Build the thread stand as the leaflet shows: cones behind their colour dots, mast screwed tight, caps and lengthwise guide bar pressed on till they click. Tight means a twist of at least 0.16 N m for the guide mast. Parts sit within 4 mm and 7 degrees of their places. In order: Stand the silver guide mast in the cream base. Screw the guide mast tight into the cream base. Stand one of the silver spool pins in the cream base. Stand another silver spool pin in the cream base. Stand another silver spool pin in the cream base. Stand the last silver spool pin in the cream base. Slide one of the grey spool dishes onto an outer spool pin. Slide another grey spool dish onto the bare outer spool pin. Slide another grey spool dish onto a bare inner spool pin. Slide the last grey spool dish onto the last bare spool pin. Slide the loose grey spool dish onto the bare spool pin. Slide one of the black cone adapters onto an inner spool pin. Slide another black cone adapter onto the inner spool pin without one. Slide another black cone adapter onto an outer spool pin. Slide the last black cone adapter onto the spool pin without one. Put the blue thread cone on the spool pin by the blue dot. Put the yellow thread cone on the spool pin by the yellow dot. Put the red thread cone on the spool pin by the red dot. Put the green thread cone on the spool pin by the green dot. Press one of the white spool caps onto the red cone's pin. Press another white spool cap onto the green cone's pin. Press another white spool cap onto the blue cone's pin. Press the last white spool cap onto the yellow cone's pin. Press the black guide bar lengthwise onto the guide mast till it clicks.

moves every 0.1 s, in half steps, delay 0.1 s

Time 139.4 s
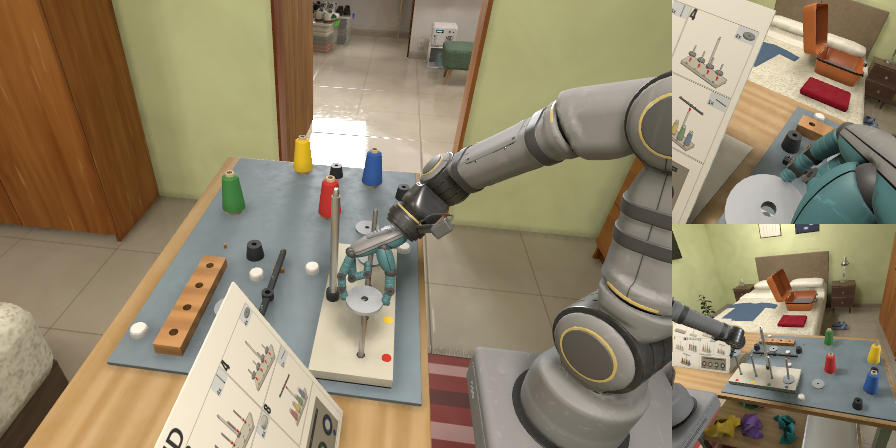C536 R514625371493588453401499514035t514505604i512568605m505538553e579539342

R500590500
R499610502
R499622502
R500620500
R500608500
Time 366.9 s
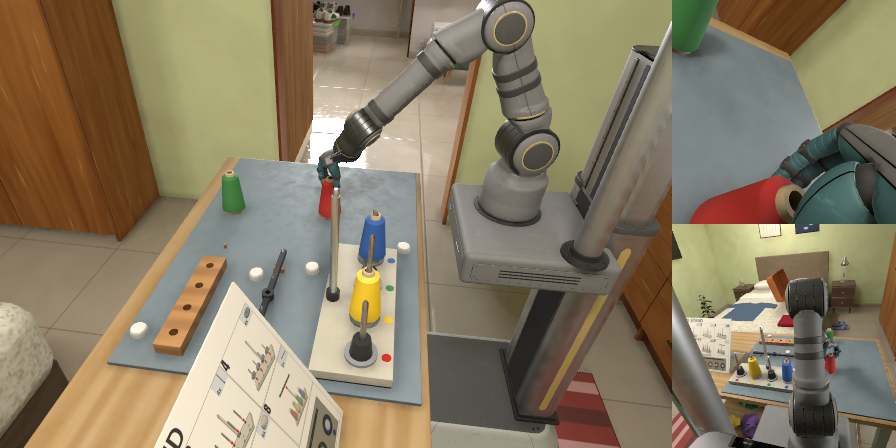C536 R500642482500600500448500586035t513514605i518562605m504562605e575545460

hold
R500508500
R502494501
R502472501
R499442502500498500500
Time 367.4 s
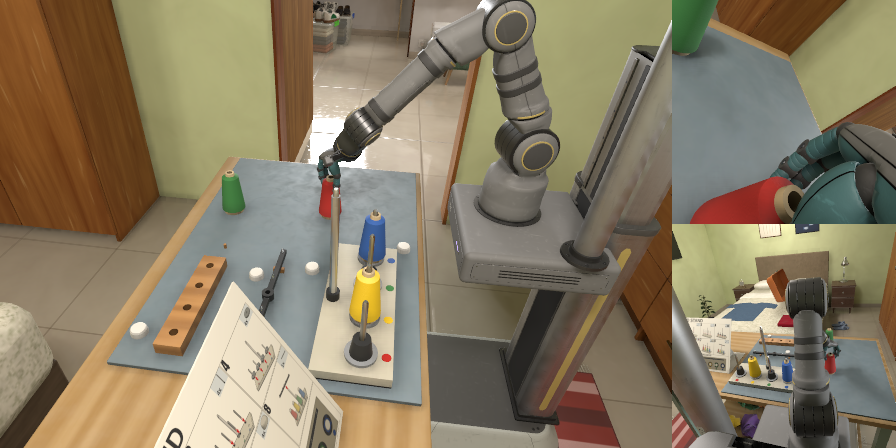C536 R500641482500600500448500586035t513514605i518561606m504561605e575544460

R499414502500496500500
R500386500500492500500
R503366495500492500500
R511354481501490498500
R522356460501490498500
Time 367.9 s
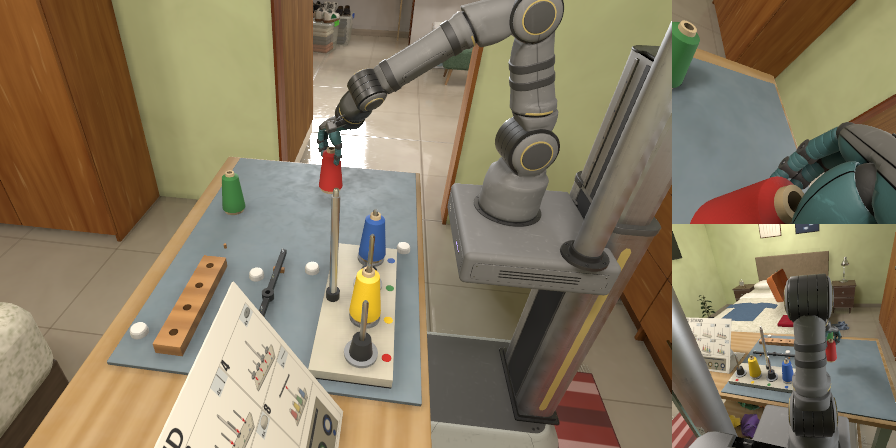C536 R500619482499600500445499584035t513514605i518561606m504561605e587540461

R539380425499490497500
R553410395498490499500
R566448370498490499500
R573476355500490500500
R574498349501490498500
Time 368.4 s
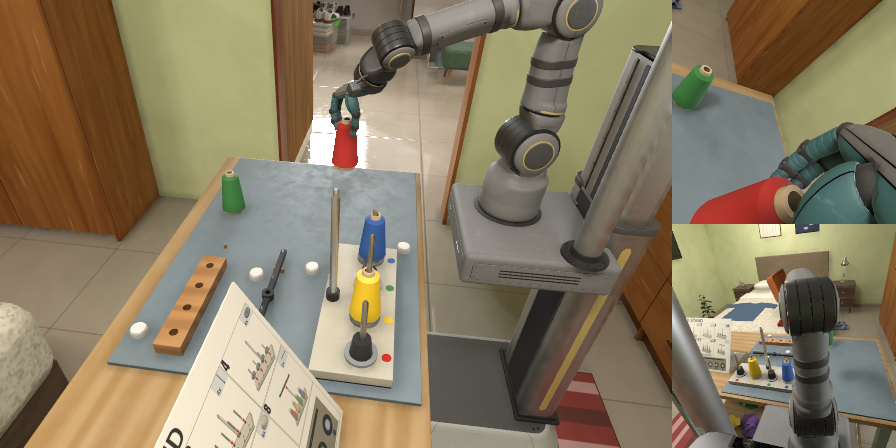C536 R509597464500600500440500580035t513514605i518561606m504561605e602538461

R572508344501490498500
R563512339501490498500
R551512336498490499500
R538512331498490499500
R523512329498490499500
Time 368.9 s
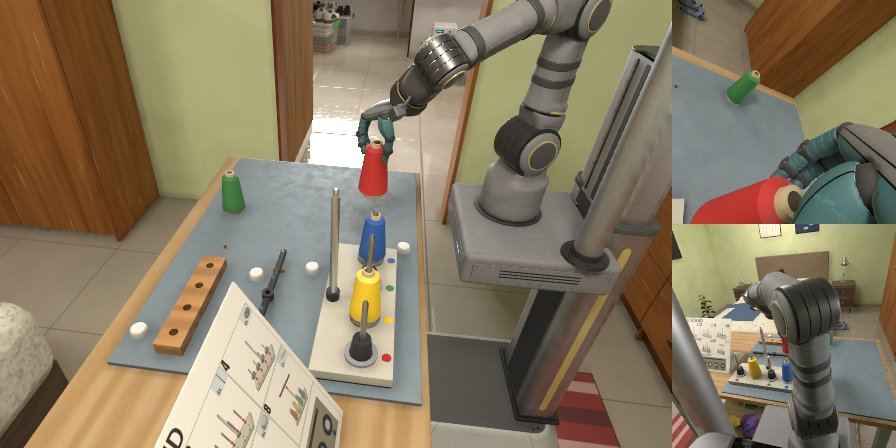C536 R522596433500600501434499575035t513514605i518561606m504561605e606538460

R511514327498490499500
R499514328498490499500
R494514330498490499500
R490516337498490499500e407546408
R490520355
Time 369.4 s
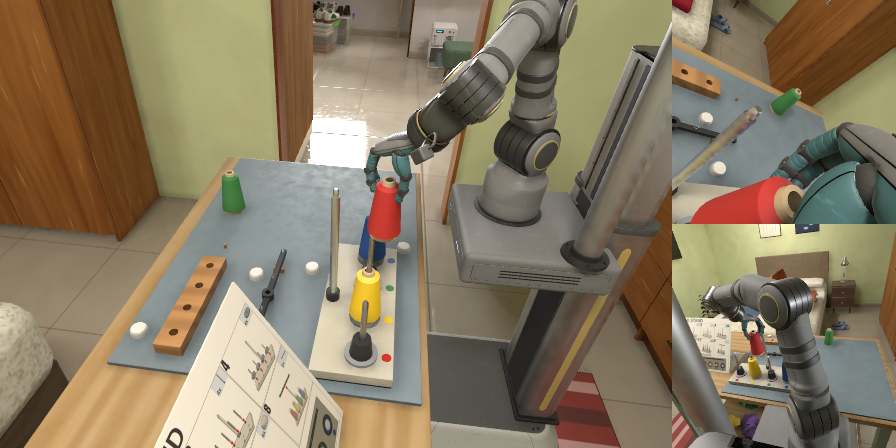C536 R523596399500600501429500571035t513514605i518561606m504561605e588541450

R491524378499494502500
R494526408500494500500
R494522435
R495518464
R497512483499498502500
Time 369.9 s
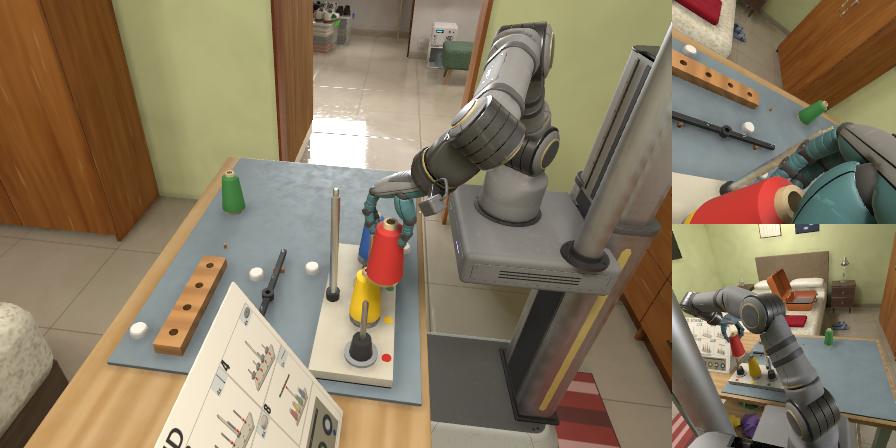C536 R522600378501600501427500568035t513514605i518561606m504561605e576551434

hold
hold
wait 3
R500500504
R500498504
R500494504
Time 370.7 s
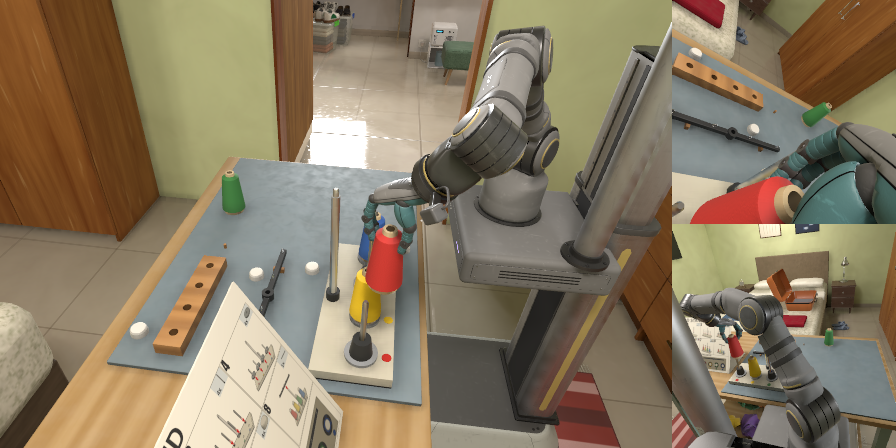C536 R521601377500600501426499567035t513514605i518561606m504561605e576552432

R500492504
hold
hold
hold
hold
R490504493498500499500
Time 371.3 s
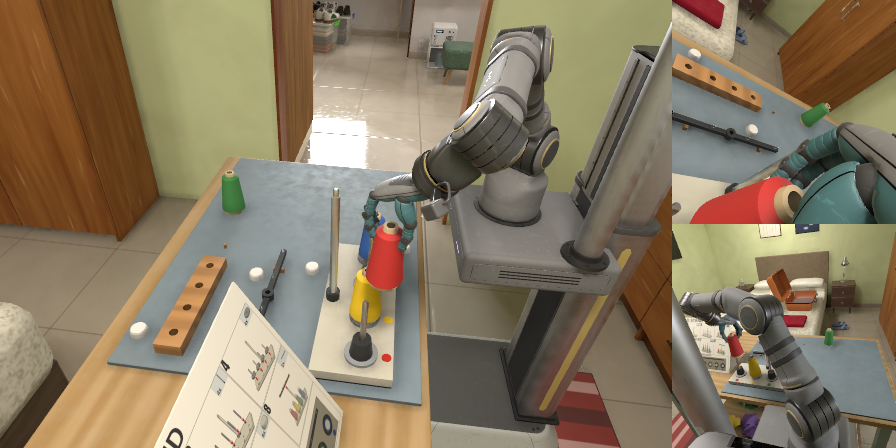C536 R522600377500600501426500567035t513514605i518561606m504561605e576552432

R477506482
R467508473496500498500
R462512468496500500500
R467516473496500500500
R474520481t500518496m500494499
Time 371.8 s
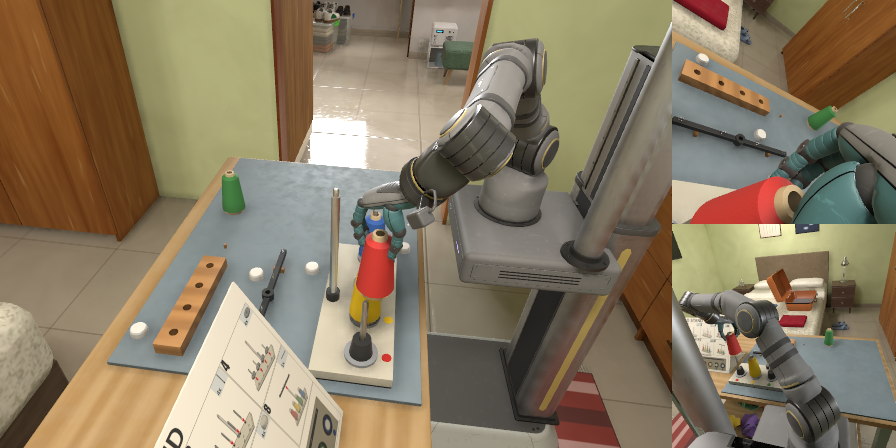C536 R517601372501600499426501567035t513514605i518561606m504561605e573556428

R486524489
R493528496
R496534500
R499542502
R499558502
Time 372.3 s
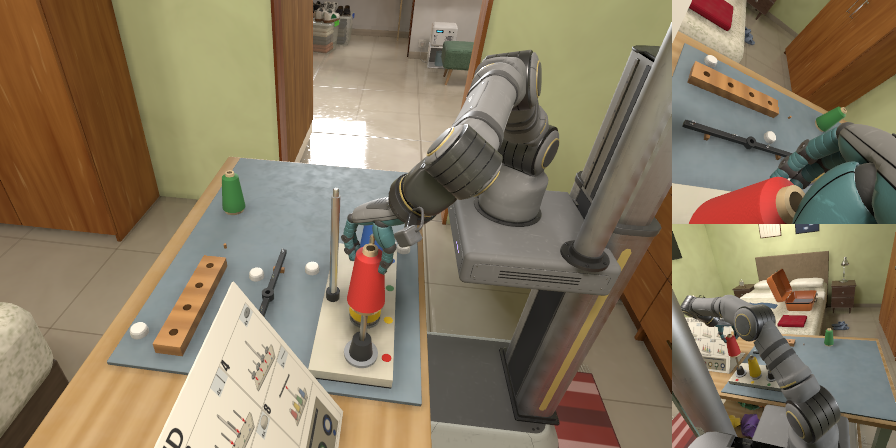C536 R514606370500600498426502567035t511514604i518561606m503562606e571560426

R499574502
R500592504
R501604503
R501602503t503517496i499489497
R501592503498500499500
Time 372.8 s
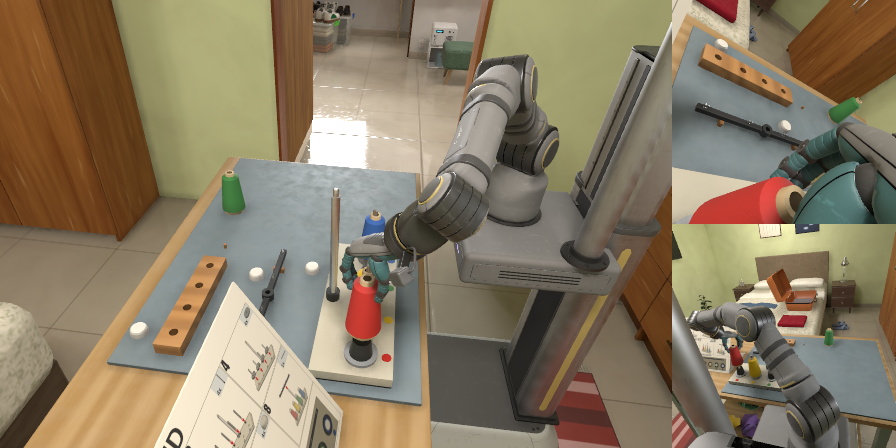C536 R514622370500600498426501567035t511514604i518561606m503562606e569561425

R501572503
R500554504t501513498i500492498m500495499
R499534502t500505500i500497500m500499500
R499520502t499500500i500501500m500501500
Rt499499500i500501500m500502500
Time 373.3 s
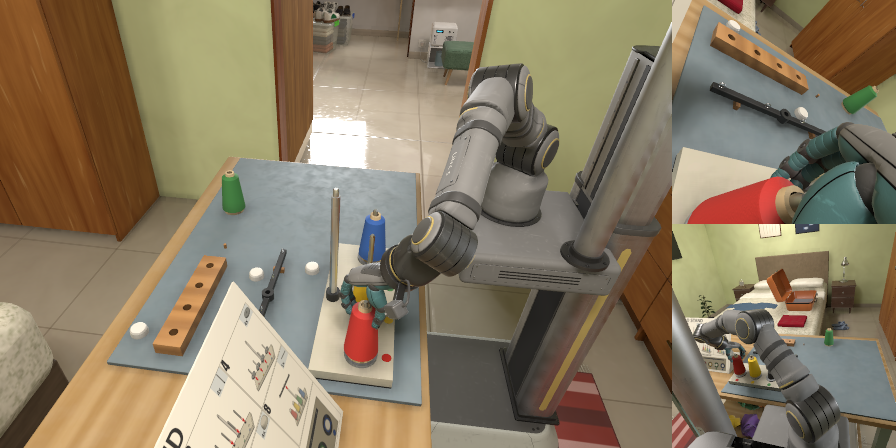C536 R514634370501600498426502567036t512513604i518562605m503562606e568564423

Rt500498500i500502500m500502500
Rt500498500i500502500m500503500
Rt500495500i500507500m500507500
Rt500494500i500507500m500507500
Rt500496500m500505499
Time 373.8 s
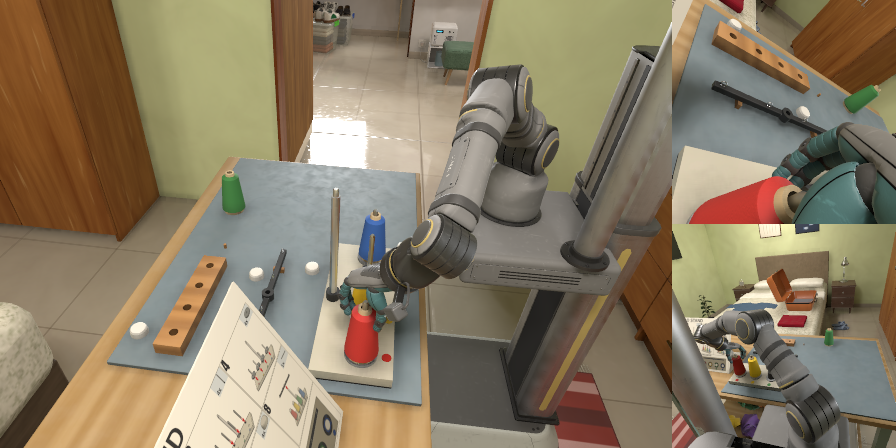C536 R514634370501600497426502567046t512509604i518567606m503567606e567564423

Rt501500500
R499494502
R499476502
R498452504t500498500i500503500m500503500e503484512
R497424505500498500500e507478517
R484406519e507470526
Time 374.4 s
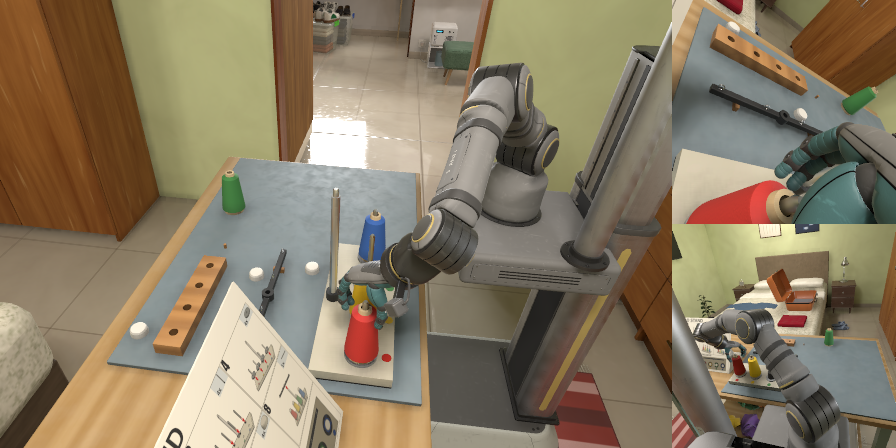C536 R514631370501600498426502567051t513507604i518571606m503571605e568564424

R456408550500494500500e504464542
R424424583500492500500
R400450609502490501500
R387472623502490501500
R382488627502490501500
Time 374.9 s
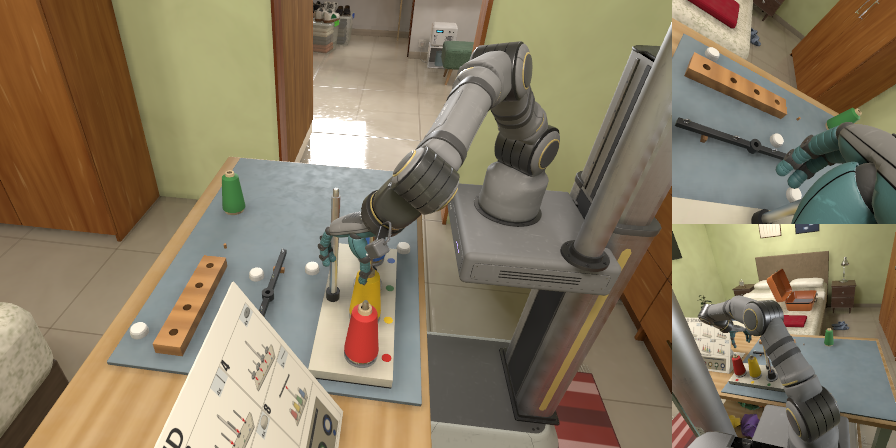C536 R505615380501600498424502564055t513505604i518573606m503573605e568557432

R379496630500490500500
R380500633500490500500
R381502635500490500500
R386502638502490501500
R392502643501490503500
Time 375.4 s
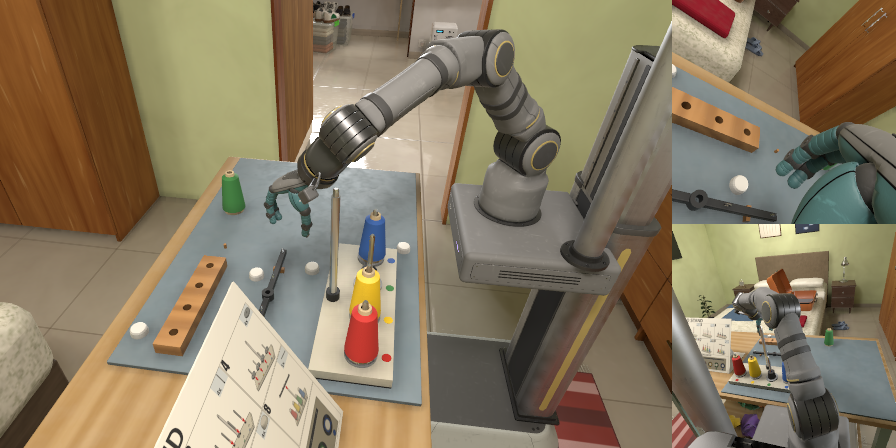C536 R481614405501600498419502559056t513505604i518573606m503573605e563556443

R401502648501490503500
R409502654499490502500
R420502659499490502500e474512567
R428500665501490503500e477514571
R436502667502490501500
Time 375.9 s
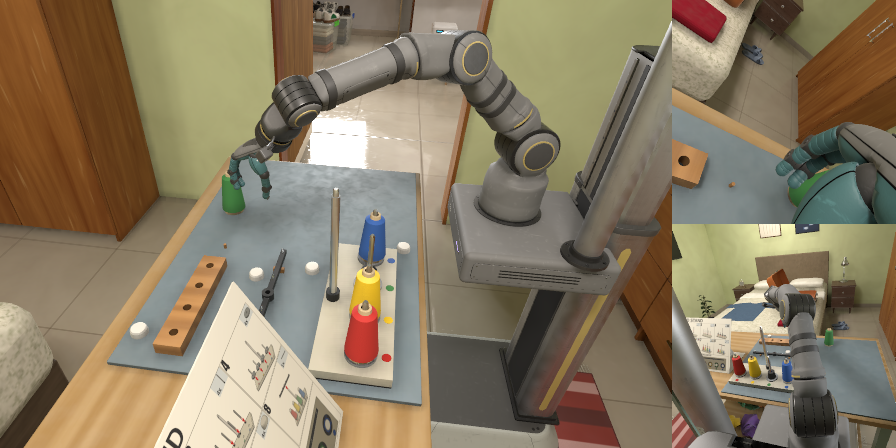C536 R462614433501600499415502553056t513505604i518573606m503573605e556558454

R440510669502492501500
R443512668502492501500
R443516668501490503500
R444528664501490503500
R449544651499490502500
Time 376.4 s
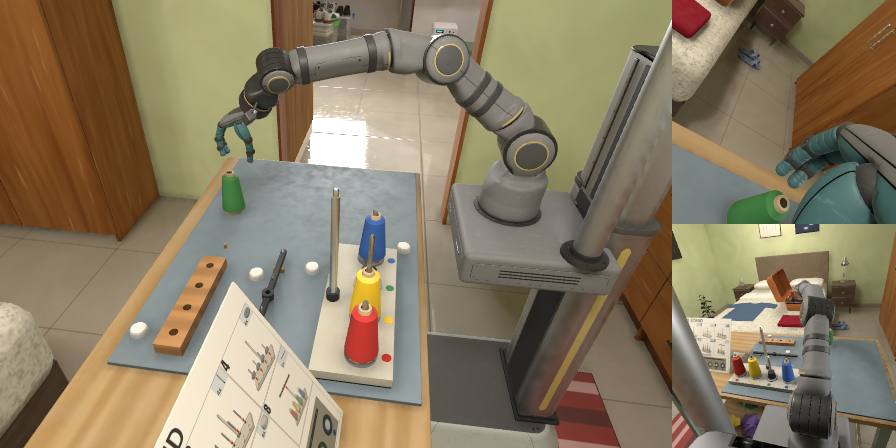C536 R449612466501600500412501548056t513505604i518573606m503573605e551564467

R460564623500492500500
R471576591502494501500
R482576556502496501500
R490564529
R496544513
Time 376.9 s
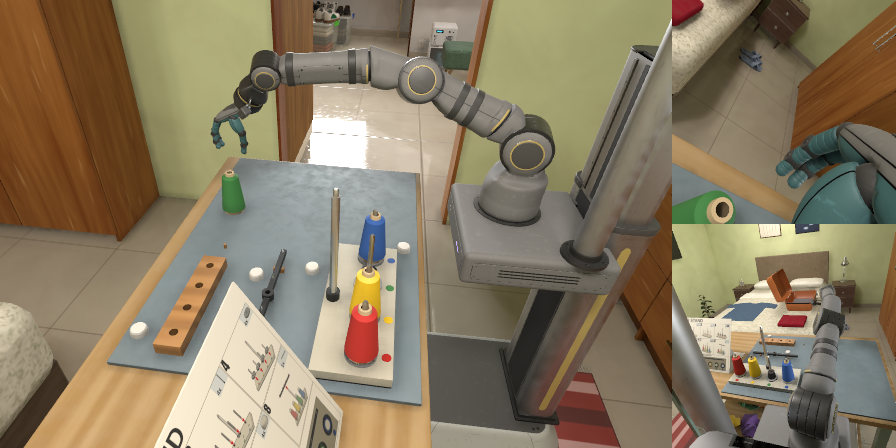C536 R442622489501600500410501543056t513505604i518573605m503573605e544577475

hold
R501518503
hold
hold
R500512500500498500500
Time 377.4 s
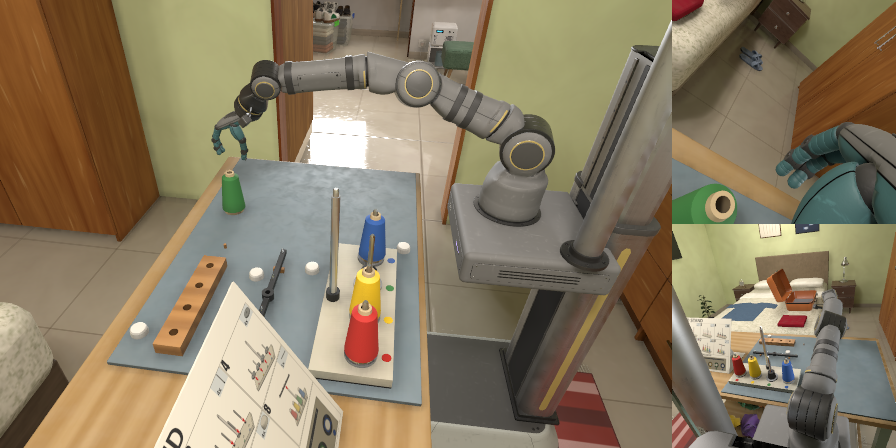C536 R441626490501600500409500543056t513505604i518573606m503573605e544579476

hold
hold
hold
R500516500
R500520500
hold
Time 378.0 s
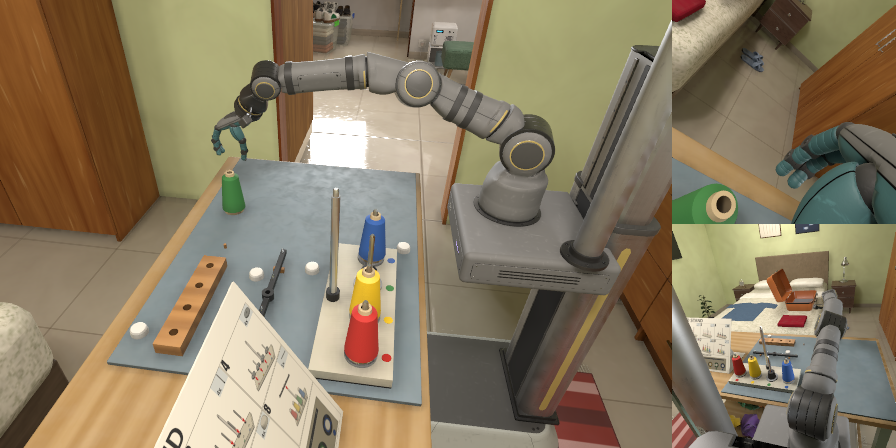C536 R441627490501600500409500542056t513505604i518573606m503573605e544579476

hold
hold
R502512501
hold
hold
hold
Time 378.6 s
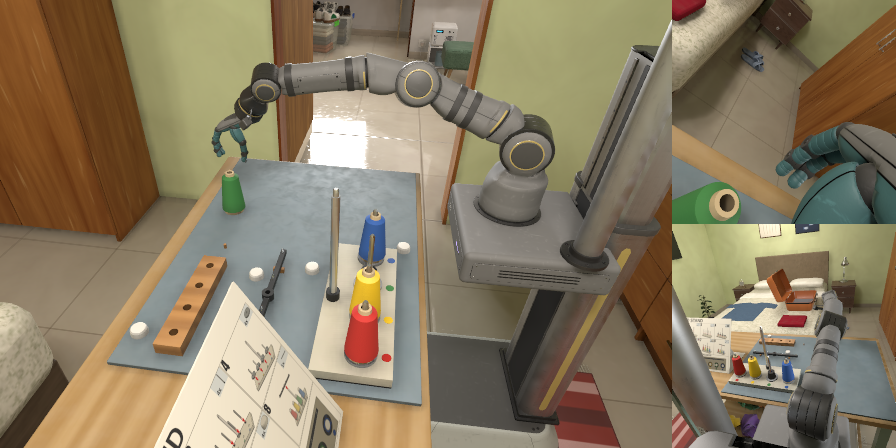C536 R441627490501600500409500542056t513505604i518573606m503573605e544579476

hold
hold
R500512500
R500516500
R501520498
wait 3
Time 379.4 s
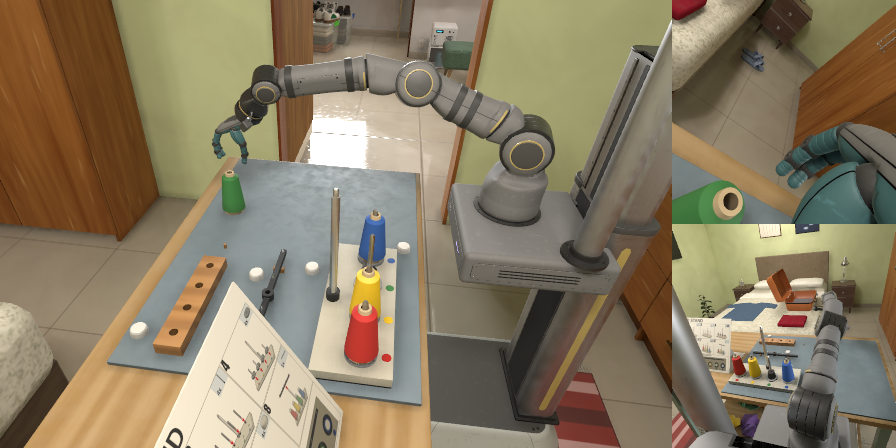C536 R441628490501600500409500542056t513505604i518573605m503573605e544579476

R500512500
R498520495
R494530486
R492544480
R491554478499500502500
R494564481
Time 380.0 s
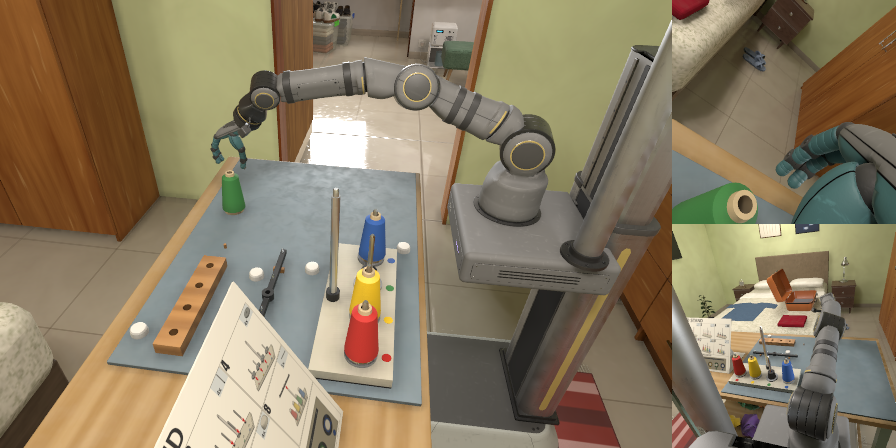C536 R440632488501600500409501542056t513505604i518573606m503573605e543580475

R495566487t500503500i500498500m500497500
R497560492t500505500i500496500m500495500
R499548497t500505500i500496500
R500536500t500505500i500496500m500495500
Rt500504500i500495500m500495500
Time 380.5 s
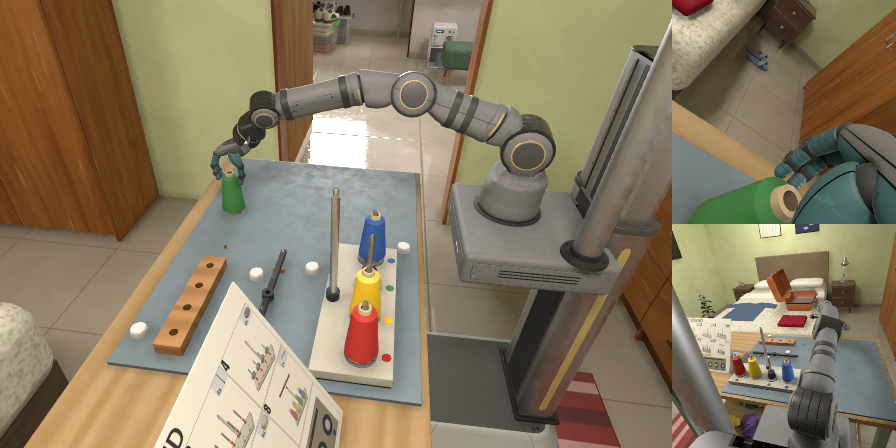C536 R439641485500600500409500542047t513509605i518570605m503569605e542583474

Rt500504500m500495500
Rt500504500i500495500m500495500
Rt500504500i500495500m500495500
Rt500504500i500494500m500498500
Ri500498500
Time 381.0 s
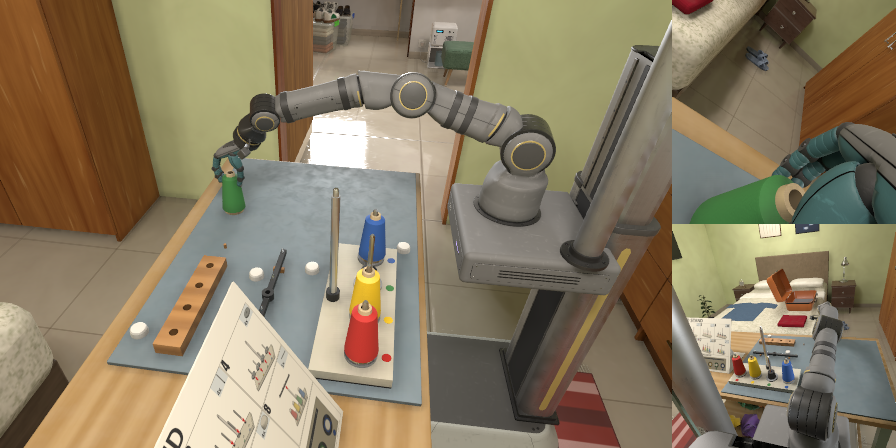C536 R439642485500600500409500542038t513513605i518564606m503563605e542584474

Rt501510498i500495499m500498499
Rt501516497i499491498m500495499
Rt501516497i499490498
Rt501517496i499488497m500493498
Rt500511498i500491498m501494498
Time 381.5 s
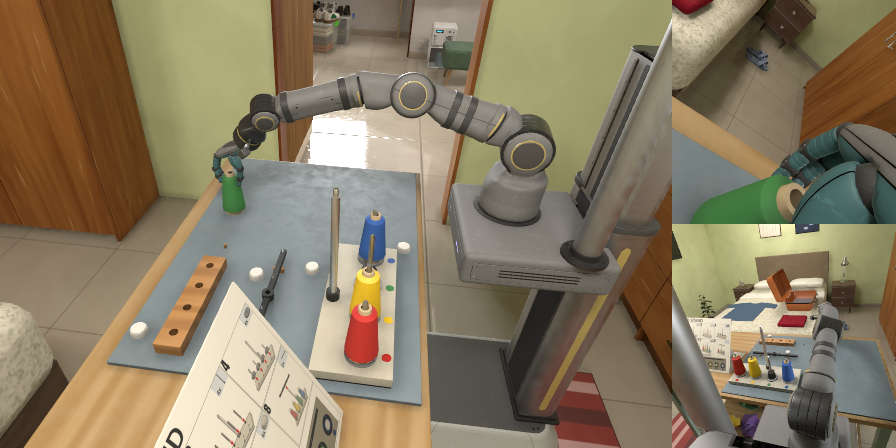C536 R439642485500600500409500542035t513516604i518563605m503563605e542584474

R499508502i500492499m501494499
R500492500500502500500m501495499
R503472499t500512498
R507444495500504500500
R514422485500506500500
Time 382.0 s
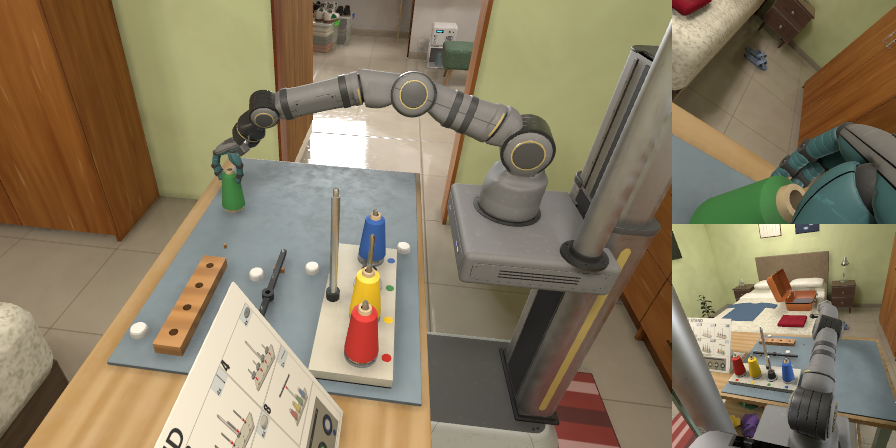C536 R439639485500600500409500542035t513515604i518563605m503562605e542583474

R529404463500508500500t501514497i499491498e529428490
R548398439500510500500t501515497i499490498m500494498e545406482
R569410413500510500500t501517497i499489498m500493498e561392472
R586432393500510500500e570392461
R596454380500512500500
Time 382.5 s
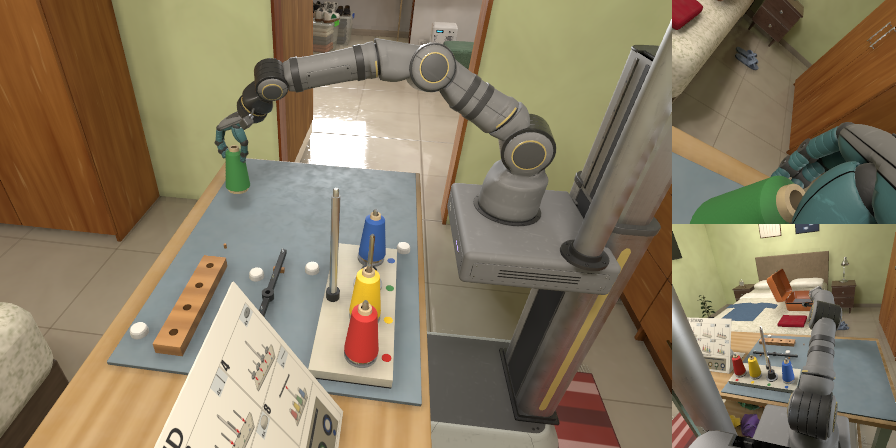C536 R447619475499600500412500547035t513515604i518563605m503562605e548569471

R602470374500512500500
R609478373501512498500
R613482377499512497500
R621482383499512497500
R629482391499512497500
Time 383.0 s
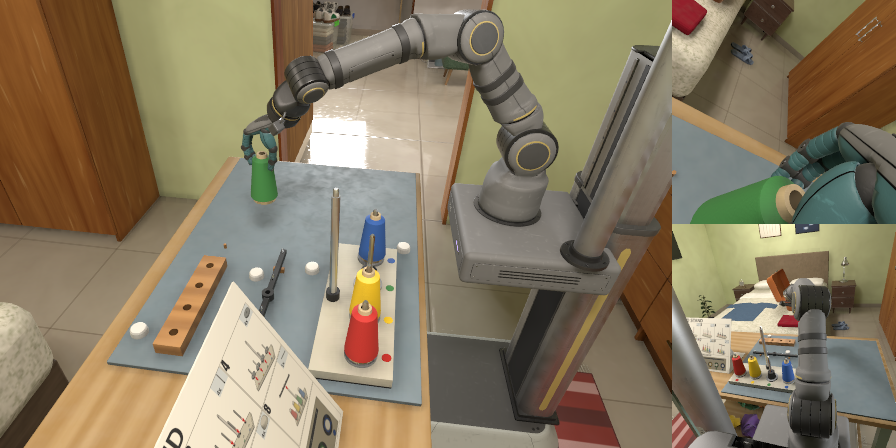C536 R467611450499600500416499554034t513515605i518562605m503562605e563552462

R639482403501512498500
R644482414501512498500
R650482424501512498500
R653484432499512497500
R652484438499512497500
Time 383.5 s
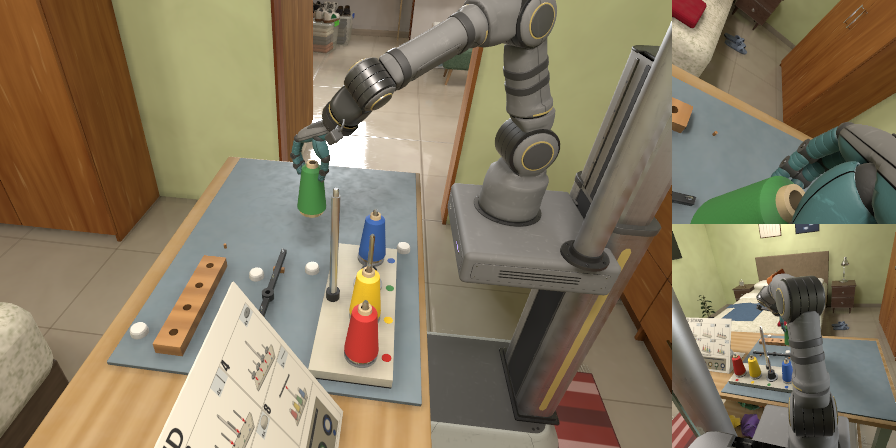C536 R494605432499600500420499560034t513515605i518562605m503562605e582542456

R648486443501512498500
R634488449501510498500
R612492457501508498500
R587496467499506497500
R562500477
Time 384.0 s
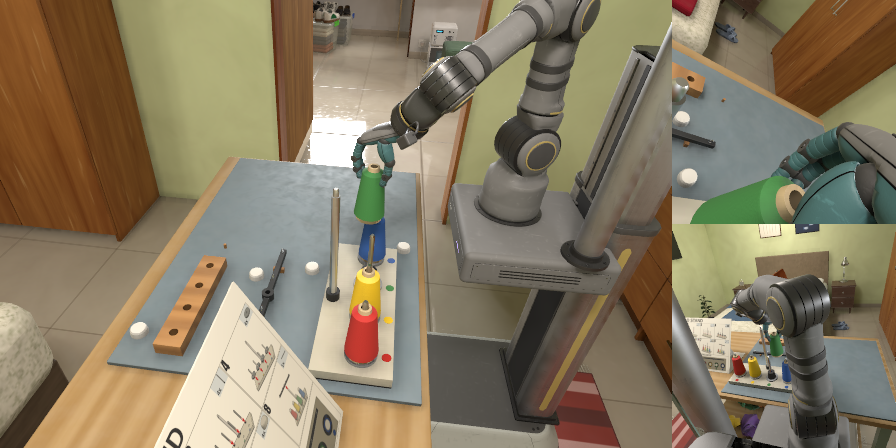C536 R521600421499600500425499566034t513515605i518562605m503562605e600539457

R538506485499504497500
R519508494
hold
hold
hold
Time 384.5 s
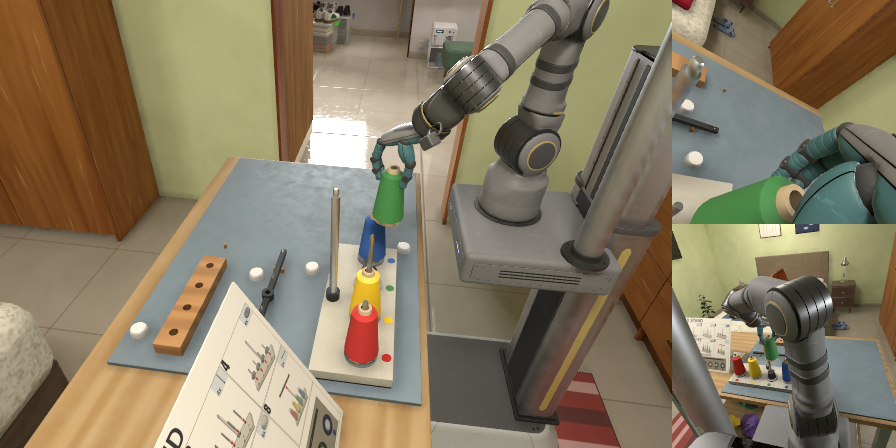C536 R527600419500600500426500567034t513515605i518562605m503562605e604538457

hold
hold
hold
R496510503
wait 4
R490514493
R477516482
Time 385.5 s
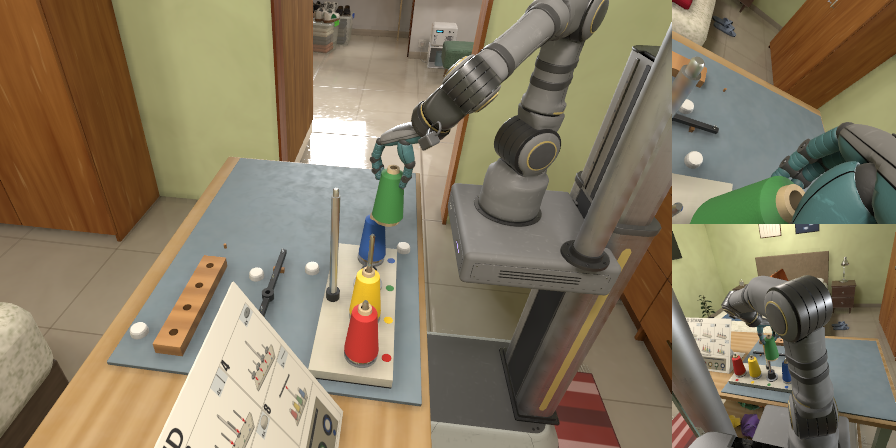C536 R527599419500600500426500567034t513515605i518562605m503562605e603538457

R467518473498500499500
R462522468
R465526472
R475530479498500499500
R484534488
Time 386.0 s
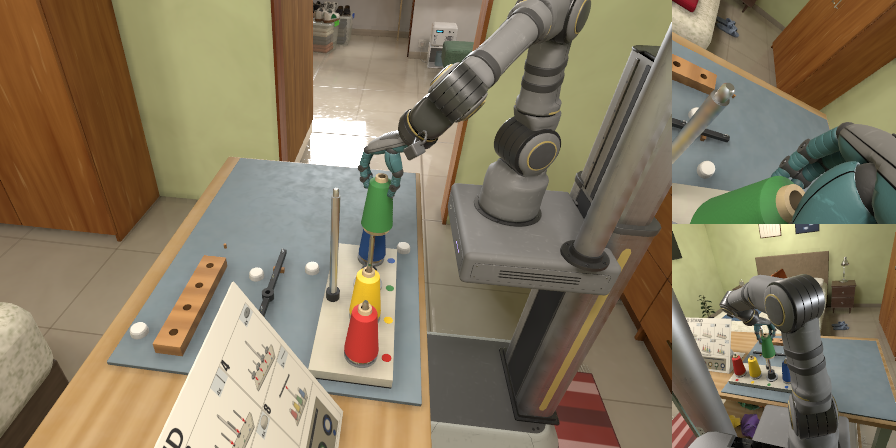C536 R521601413500600499426501567034t513515605i518562605m503562605e595539455

R491536496
R496544500
R499552502
R499568502
R499584502
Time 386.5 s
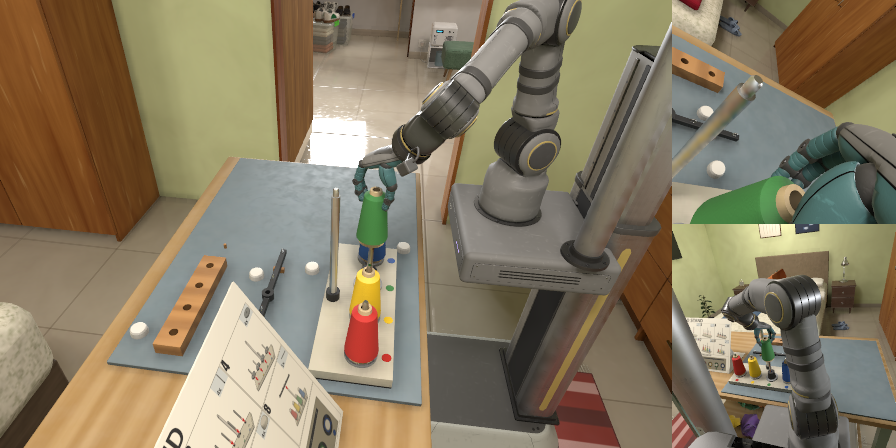C536 R520608412501600499426501567034t513515605i518562605m503562605e591540454

R499602502
R499612502
R501612503
R501602503
R501582503
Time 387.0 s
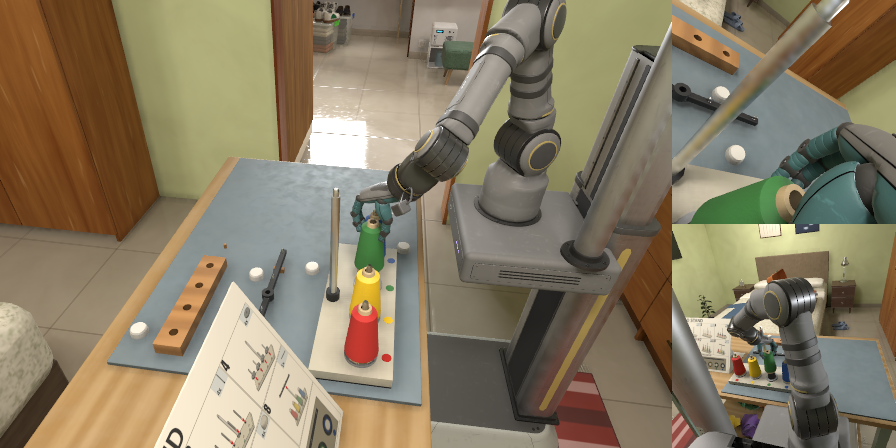C536 R520626412501600499426501567034t513515605i518562605m503562605e584542451

R501564503t500513498i500492499m501495499e470512494
R499544502t500504500i500497500m500498500
R499520502t500499500i500501500m500501500
Rt500499500m500501500
Rt500499500i500502500m500502500
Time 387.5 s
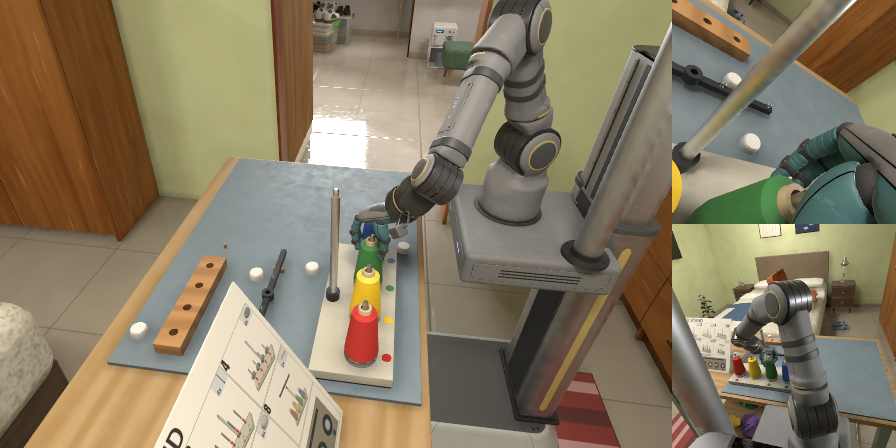C536 R520634412501600499426501567037t513513605i518564606m503563605e578544449

Rt500498500i500502500m500503500
Rt500495500i500506500m500506500
Rt500494500i500507500m500506500
Rt500496500i500505500
hold
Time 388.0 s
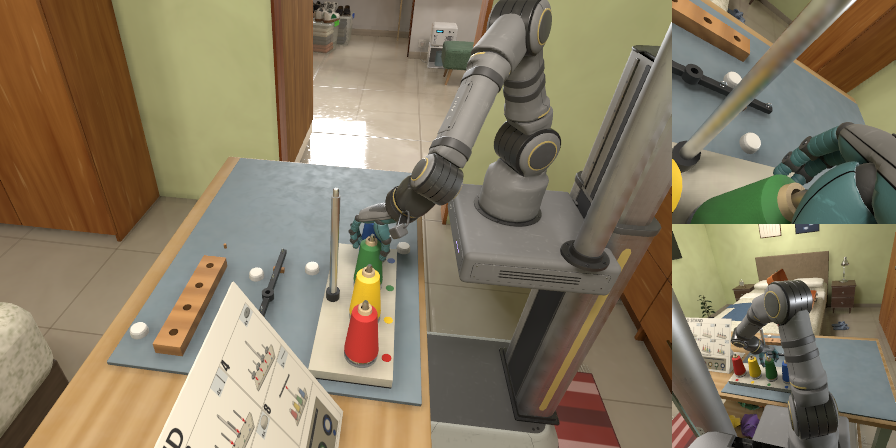C536 R520635412501600499426501567049t513509605i518570606m503569605e578544450

R499502502
R499484502
R499458502500498500500
R499430502500494500500
R498392504500482500500t500503500i499497500m500498500
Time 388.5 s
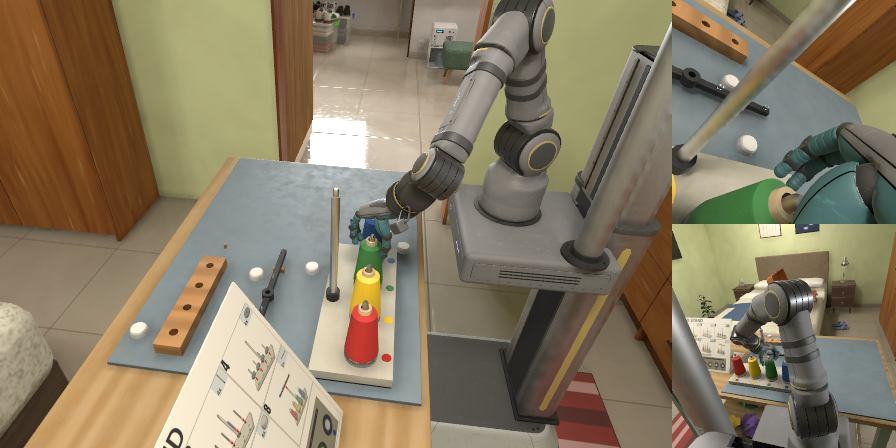C536 R520630412501600499426501567050t513508605i518571606m503570605e580544450

R496368507500468500500t500505500i499498500
R488350521500454500500t500502500i500500499
R474350545500446500500t500502500i500499500m500499500
R456370576500442500500t500508499i500494499m500496499
R437404607500440500500t500502500i500498500m500499500
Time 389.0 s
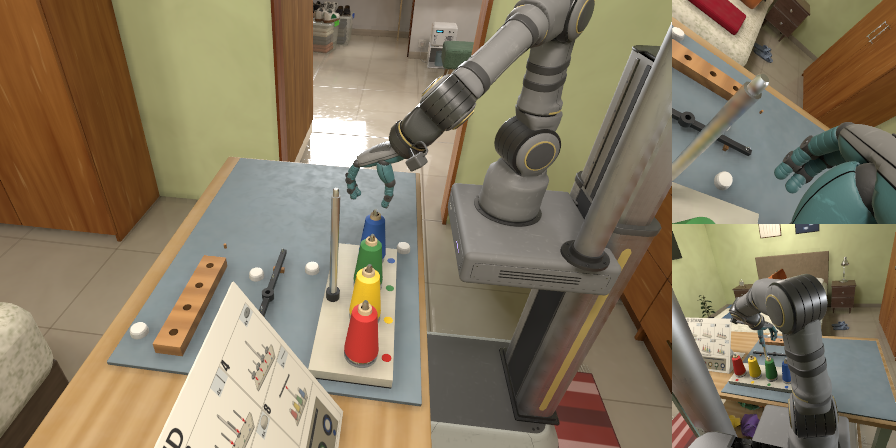C536 R518604416501600499412502547045t513511605i518569605m503568605e597539456

R418448627502440501500t500499500
R399480633501440503500
R380496618501440503500
R360506583501440503500
R346510538503440504500
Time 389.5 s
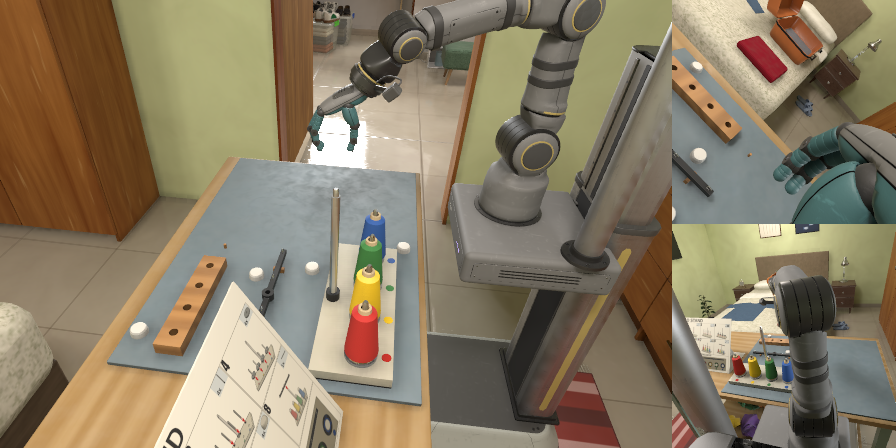C536 R500593438502600499400502508043t513512605i518567605m503567605e602538460

R341514489502440505500
R344528451500440504500
R353550428499440502500
R371582426499438502500
R400620436499438502500
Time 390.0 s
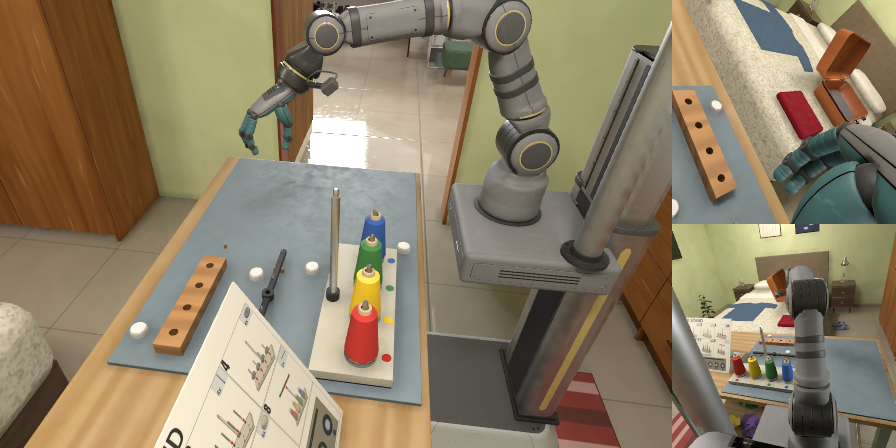C536 R470595434501600500405501468043t513511605i518567605m503567605e573545460

R432652456498440504500
R462674473496440503500
R482682487497440501500
R495684493497440501500
R499674497499444502500
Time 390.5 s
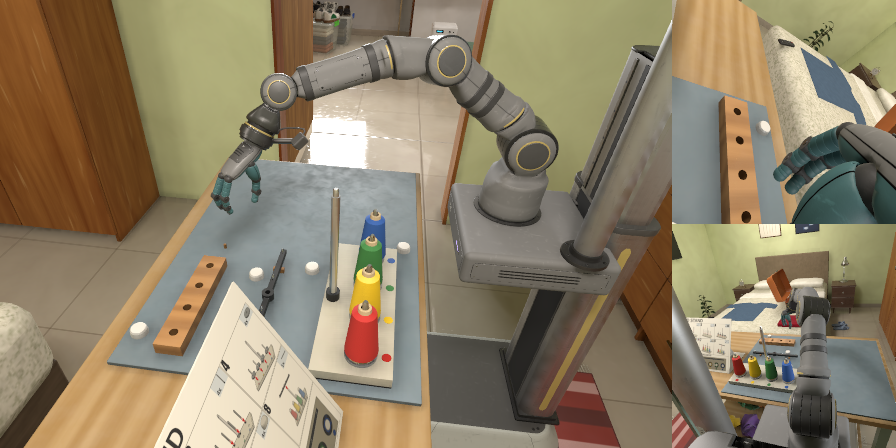C536 R458623427501600500426501433043t513511605i518567605m503567605e552563463

R502656501499452502500
R502632501499460502500
R502602501497470501500
R502574501497478501500
R502548501
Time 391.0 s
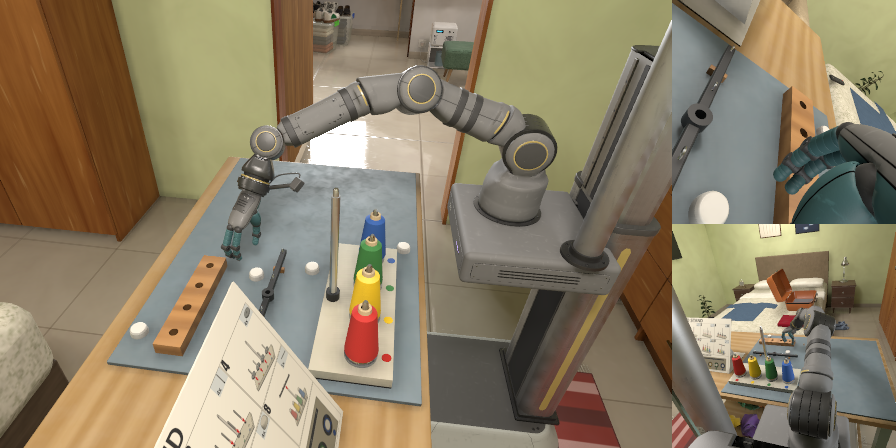C536 R458648426500600500449500414043t513511605i518567605m503567605e542579468

R502528501500494500500
hold
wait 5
R502510501
hold
hold
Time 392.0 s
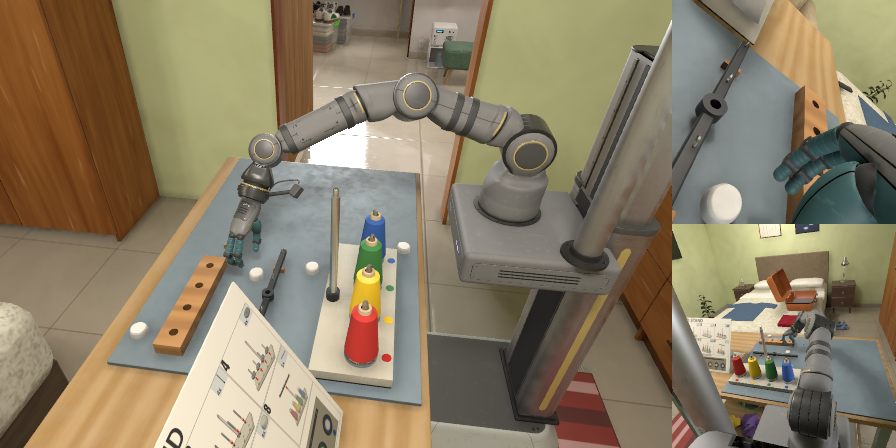C536 R458651426500600500452500412043t513511605i518567605m503567605e541583468

hold
R509520495
R518532491
R524548487
R527558486t500503500i500497500m500497500
R520558490t500505500i500495500m500495500
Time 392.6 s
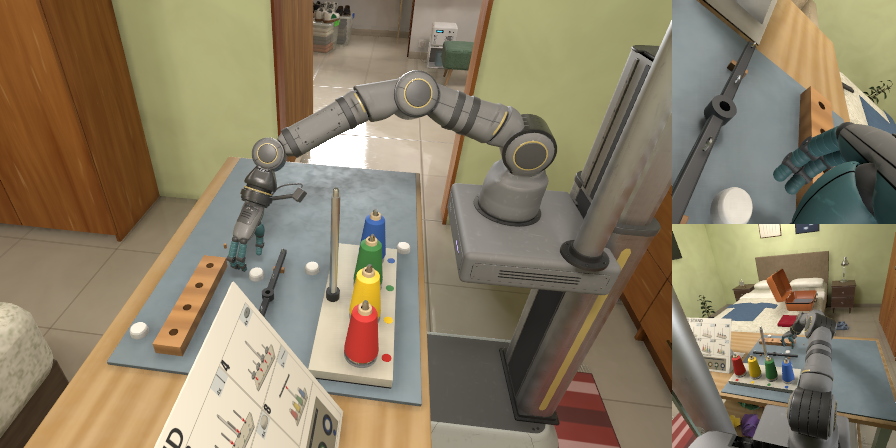C536 R460654425500600500452500412043t513511605i518567605m503567605e541582469

R513552495m500495500
R507538499t500505500i500495500m500495500
Rt500504500i500495500m500495500
Rt500504500i500495500m500495500
Rt500505500i500495500m500495500
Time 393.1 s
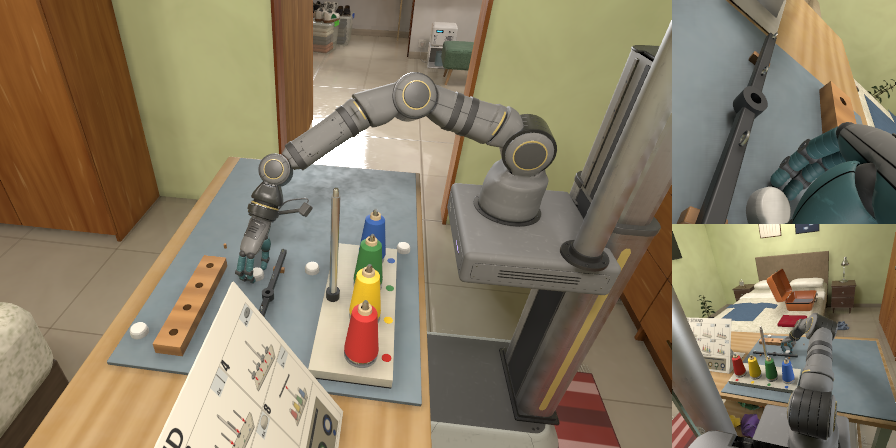C536 R463661424500600500452500412031t513517605i518561605m503560605e541583469

Rt500505500i500495500m500495500
Rt500500499i500495500m500499500
Rt500505499i500498499m500498499
Rt501512497i500495498m500497498
Rt501517496i500493498m500496498
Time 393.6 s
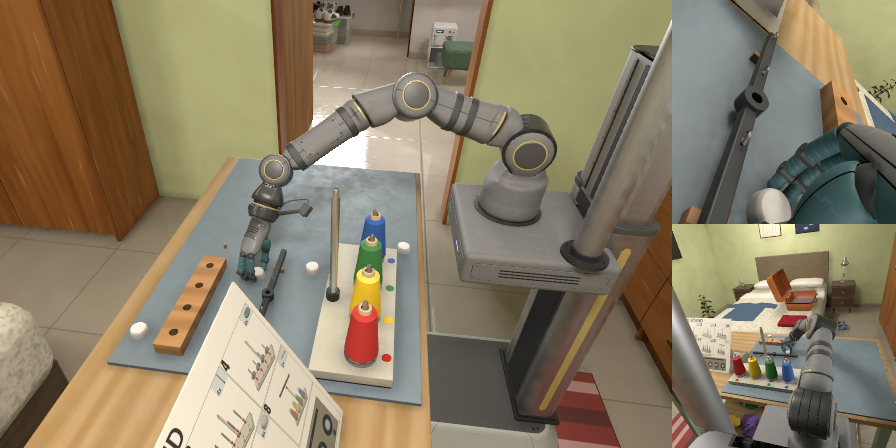C536 R463661424500600500452500412025t513518605i518556606m503557606e541583469

Rt501512497i500494499
hold
Ri499493498m501495499
R500508500t500510498
R500492500500502500500
